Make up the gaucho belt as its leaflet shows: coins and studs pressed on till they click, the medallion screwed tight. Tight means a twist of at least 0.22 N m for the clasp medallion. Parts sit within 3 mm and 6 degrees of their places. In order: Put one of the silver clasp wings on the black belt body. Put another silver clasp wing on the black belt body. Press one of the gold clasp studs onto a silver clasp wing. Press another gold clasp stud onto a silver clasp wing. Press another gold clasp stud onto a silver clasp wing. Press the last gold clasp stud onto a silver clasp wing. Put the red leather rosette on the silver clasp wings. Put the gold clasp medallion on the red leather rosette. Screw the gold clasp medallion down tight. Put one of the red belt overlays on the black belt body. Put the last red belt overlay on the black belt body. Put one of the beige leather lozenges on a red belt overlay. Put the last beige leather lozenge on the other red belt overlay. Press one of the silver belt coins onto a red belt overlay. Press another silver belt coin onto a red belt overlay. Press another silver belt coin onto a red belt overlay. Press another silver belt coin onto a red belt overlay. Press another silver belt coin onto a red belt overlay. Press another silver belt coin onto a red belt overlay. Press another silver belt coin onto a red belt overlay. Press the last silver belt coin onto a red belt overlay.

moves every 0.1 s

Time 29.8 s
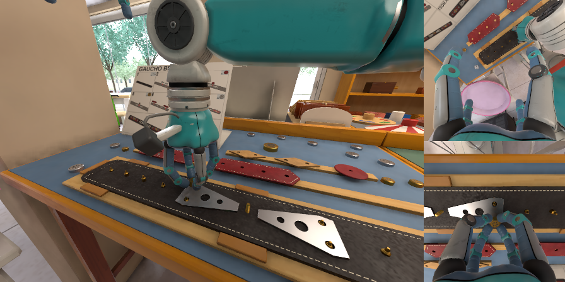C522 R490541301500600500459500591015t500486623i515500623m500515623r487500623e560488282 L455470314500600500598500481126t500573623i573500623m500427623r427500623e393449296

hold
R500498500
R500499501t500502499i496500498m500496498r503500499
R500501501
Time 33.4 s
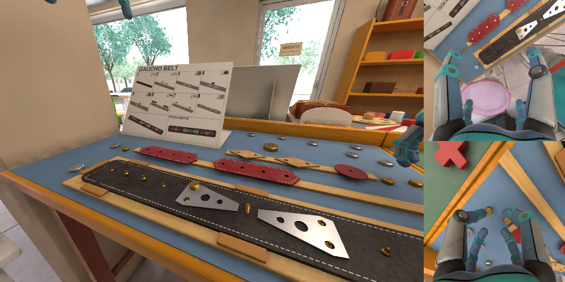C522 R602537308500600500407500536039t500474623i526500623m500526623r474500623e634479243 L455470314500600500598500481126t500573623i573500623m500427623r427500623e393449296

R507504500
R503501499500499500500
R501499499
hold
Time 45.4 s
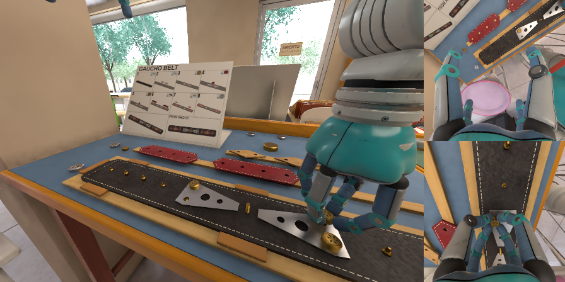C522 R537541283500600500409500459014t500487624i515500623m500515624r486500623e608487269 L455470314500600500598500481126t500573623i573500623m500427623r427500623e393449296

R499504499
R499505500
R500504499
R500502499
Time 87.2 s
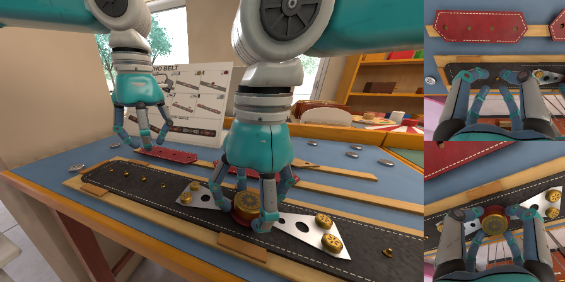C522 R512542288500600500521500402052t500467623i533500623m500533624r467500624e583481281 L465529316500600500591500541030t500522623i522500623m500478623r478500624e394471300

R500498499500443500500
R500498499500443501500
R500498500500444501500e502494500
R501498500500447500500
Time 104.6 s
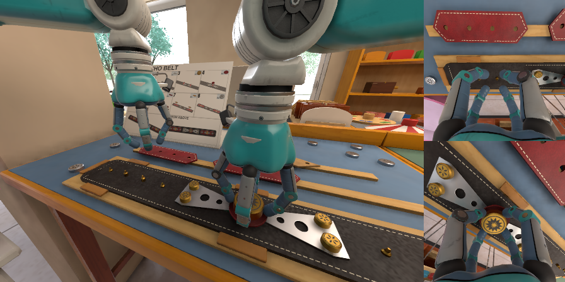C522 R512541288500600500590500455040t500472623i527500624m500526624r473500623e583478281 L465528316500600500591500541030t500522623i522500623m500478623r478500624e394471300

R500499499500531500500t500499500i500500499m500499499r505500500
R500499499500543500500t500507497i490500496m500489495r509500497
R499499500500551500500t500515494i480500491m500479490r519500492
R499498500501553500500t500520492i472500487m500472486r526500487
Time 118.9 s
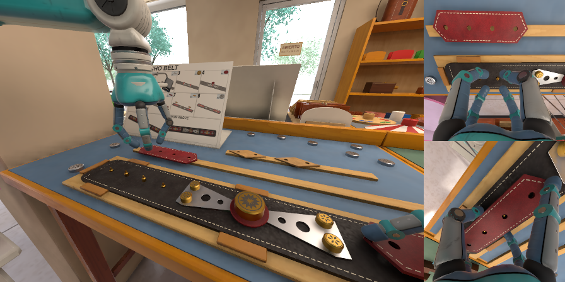C522 R566543268500600500535500594053t500467623i593500611m500533623r409500613e633489241 L465528316500600500591500541030t500522623i522500623m500478623r478500624e394471300

R500501499
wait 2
Lt500503501i504500502m500497501r496500501
Lt500515504i515500504m500485504r480500504
Lt500532504i550500500m500467504r459500502
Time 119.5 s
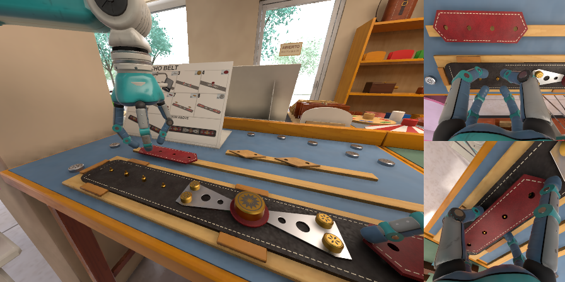C522 R566544268500600500535500594053t500467623i593500611m500533623r409500613e633490241 L465528316500600500591500541032t500523624i523500624m500477624r477500624e394471300

Lt500542500i559500493m500456500r441500492
Lt500537496i555500485m500461496r449500487
Lt500523495i535500483
Lt500511497r485500491
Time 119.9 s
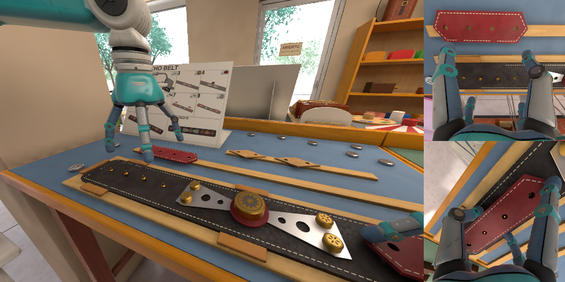C522 R566544268500600500535500594053t500467623i593500611m500533623r409500613e633490241 L465528316500600500591500541124t500569624i586500616m500431625r416500618e394471300

Li510500492r489500492
Lr491500493
hold
Rt500502500m500498500r499500499 L500499504500495500500t500490500m500508500
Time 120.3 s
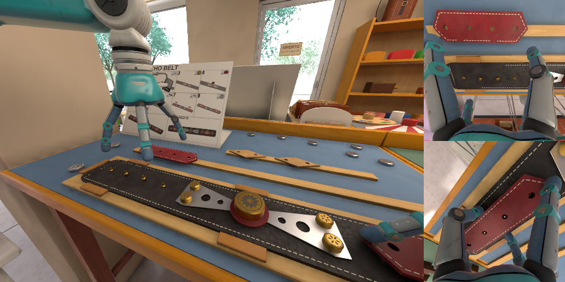C522 R566544268500600500535500594053t500467623i593500611m500533623r409500613e633490241 L465528316500600500591500541126t500573623i595500609m500428623r406500611e394471300

Rt500501500m500499500r499500500 L501502514500486500500t500487500m500512500
R500494499t500498500m500502500 L502505525500475500500m500512500
R501488499t500497500m500503500r499500499 L502508536500464500500t500491500m500511500
R501481498t500496500m500504500 L501508539500461500500t500493500m500511500
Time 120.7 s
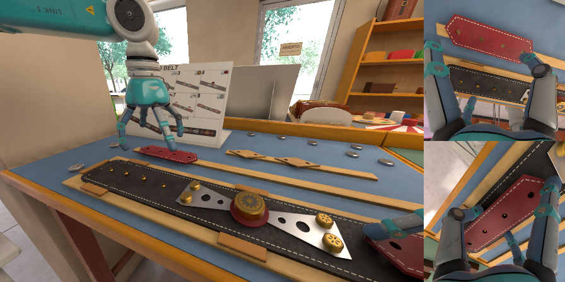C522 R566542268500600500535500594056t500465623i593500611m500535623r410500613e634489241 L465531326500600500571500570106t500560623i596500609m500441623r404500609e397473302

R500475498t500494500i501500499m500506500r499500499 L500507536501464500500t500494500m500511500
R500472499i502500498r496500497 L500507527501474500500t500495500m500509500
R499473499i503500498r495500496 L500509516500484500500t500494500m500504500
R499480499i503500497 L500508507500492500500t500493500m500503500
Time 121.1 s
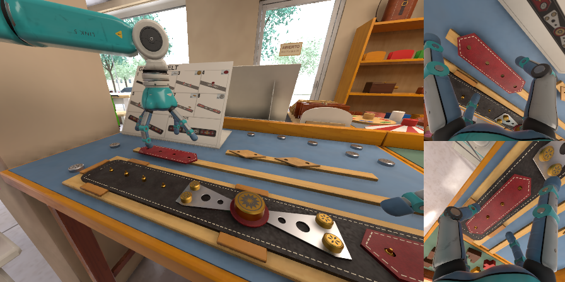C522 R567532267500600500535500594066t500460623i593500612m500540623r407500612e634482242 L465535338500600499540501592089t500553623i596500609m500451623r404500609e402476304

R499490500r498500498 L501504502501497500500t500499500i499500501m500509499
Ri502500498 Li501500500m500502500
R500498499r499500499 Lt500499500
Rr497500498 Lt500496500i499500500m500504500
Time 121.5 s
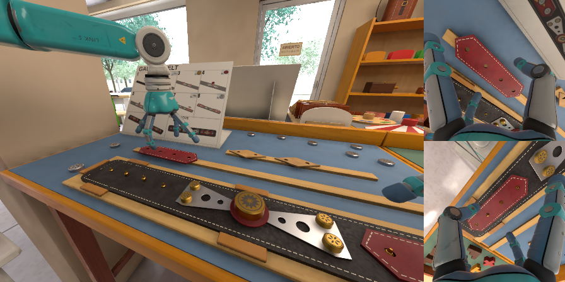C522 R566529268500600500535500594067t500459623i596500609m500541623r406500611e634481242 L466537339500600500535500594082t500551623i597500608m500455623r404500609e402476304

L499498499t500496500i499500500m500498500
Rr498500498 Li501500499
L500504498t500496500m500505500
L500513497500501500500t500496500m500505500
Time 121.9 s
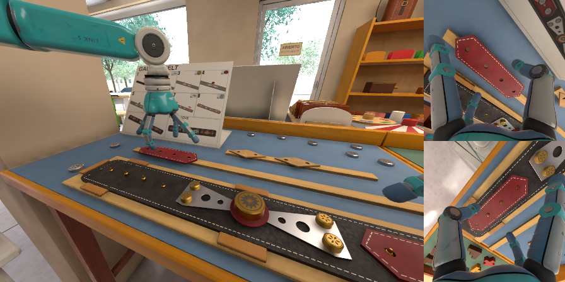C522 R566529267500600500535500594067t500459623i596500609m500541623r404500608e634481242 L465537339500600500535500593079t500547623i593500611m500455623r404500609e402477304

L500518497t500496500m500505500
L500518497500501500500t500495500i502500498m500505500
L500513498t500495500m500505500
L500507498t500495500m500505500
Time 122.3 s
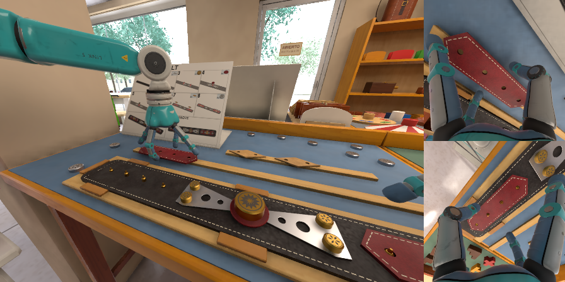C522 R566529267500600500535500594067t500459623i596500609m500541623r404500608e634481242 L465545338500600500537500593066t500540623i594500610m500461623r404500609e403481304

Lt500495500m500505500
Lt500494500m500505500
Lt500494500m500505500
Lt500494500m500506500
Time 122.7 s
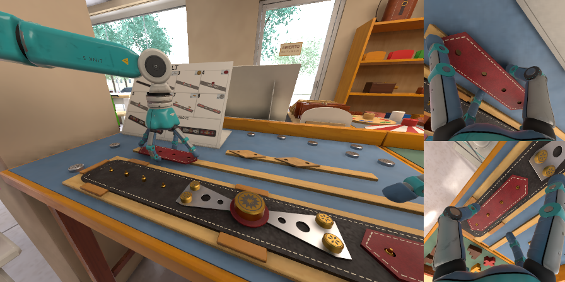C522 R566529268500600500535500594067t500459623i596500609m500541623r404500608e634481242 L465546338500600500537500593055t500534624i594500611m500467623r404500609e403481304

Lt500499500m500501500
Lt500497499i501500499m500504499r501500501
Li500500499r503500503
Lt500495499i499500500m500506499r504500503
Lt500496499
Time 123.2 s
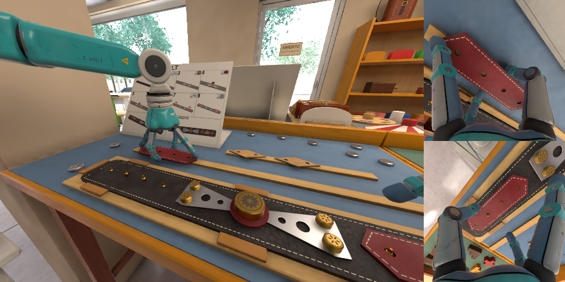C522 R566529267500600500535500594067t500459623i596500609m500541623r404500608e634481242 L465546338500600500537500593053t500533624i591500613m500467624r407500612e403481304

L500494500
L500487500i502500498r502500501
L500480499
L499474496
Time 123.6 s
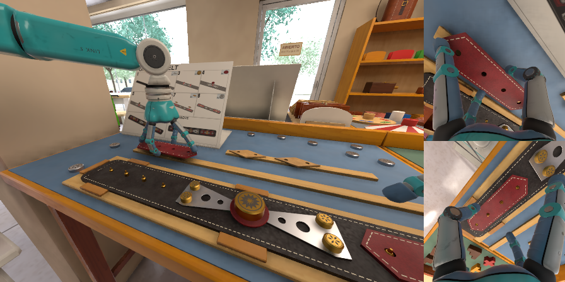C522 R566529267500600500535500594067t500459623i596500609m500541623r404500608e634481242 L465541338500600500537500593053t500533623i589500615m500467624r410500613e402479304

L497475489
L495483480
L492493467
L488498456500499500500
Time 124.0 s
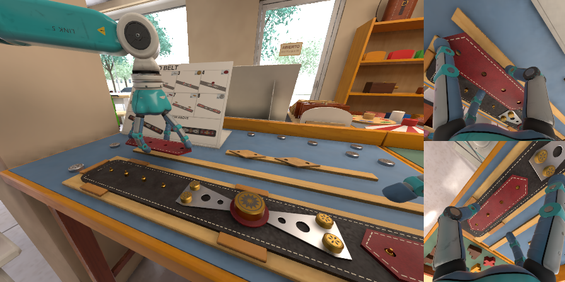C522 R566529268500600500535500594067t500459623i596500609m500541623r404500608e634481242 L463535330500600500537500593053t500533623i589500615m500467624r410500613e397475302

L487500452
L489500456e481495490
L492503466
L495506478499499500500
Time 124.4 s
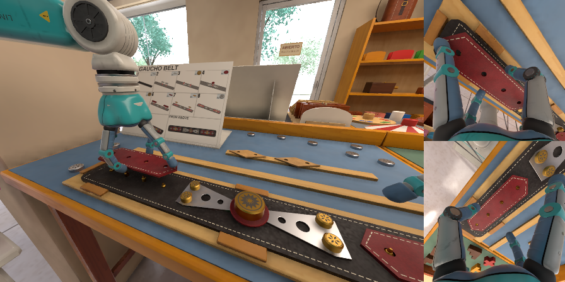C522 R566529268500600500535500594067t500459623i596500609m500541623r404500608e634481242 L459536312500600501536499593053t500533623i589500615m500467624r410500613e389474298

L496509488
L498507496
L499504499
L499501500
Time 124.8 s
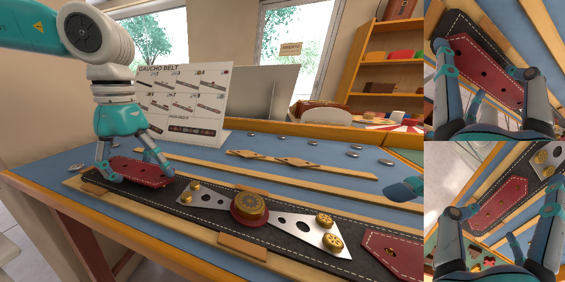C522 R566529268500600500535500594067t500459623i596500609m500541623r404500608e634481242 L458540309500600500535500594053t500533623i589500615m500467624r410500613e387476297

L499500499
hold
L500499499
hold
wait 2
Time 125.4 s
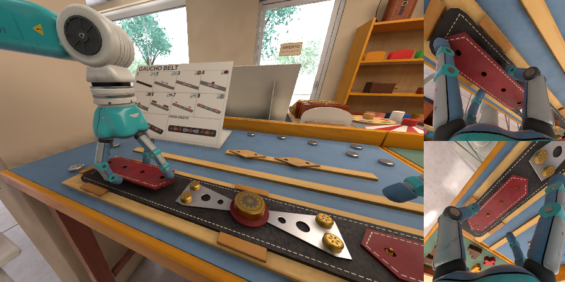C522 R566529268500600500535500594067t500459623i596500609m500541623r404500608e634481242 L458541309500600500535500594053t500533623i589500615m500467624r410500613e387476297

L501499498
hold
L500501498
L499503498
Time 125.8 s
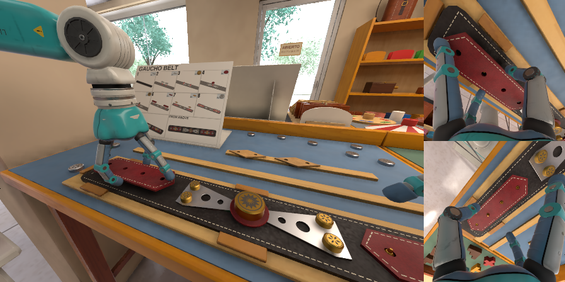C522 R566529268500600500535500594067t500459623i596500609m500541623r404500608e634481242 L458541309500600500535500594053t500533623i589500615m500467624r410500613e387476297

L500504498
L500503499
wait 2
L499499499
hold
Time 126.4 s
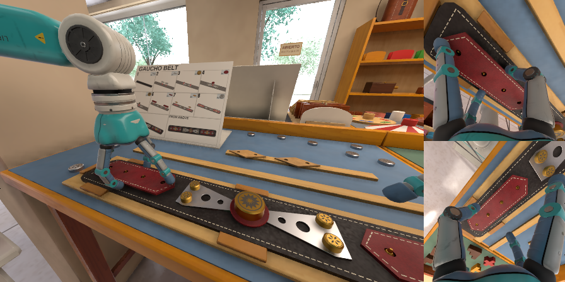C522 R566529268500600500535500594067t500459623i596500609m500541623r404500608e634481242 L458543308500600500535500594053t500533623i589500615m500467624r410500613e387478297

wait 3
L500499499
hold
hold
L499498499t500498500i502500498m500503499
L499496499t500499500i501500500m500500501
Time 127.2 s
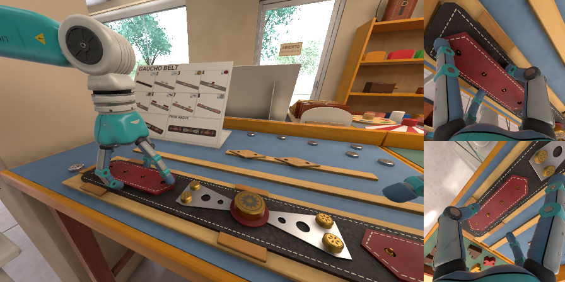C522 R566529268500600500535500594067t500459623i596500609m500541623r404500608e634481242 L458543308500600500535500594053t500534624i588500615m500468624r410500613e387478297

L500489500t500502500m500498500
L501482501t500503500i501500499m500497500
L503479501t500504499m500496499
L507480502501499500500t500506500i502500499m500493500r498500499
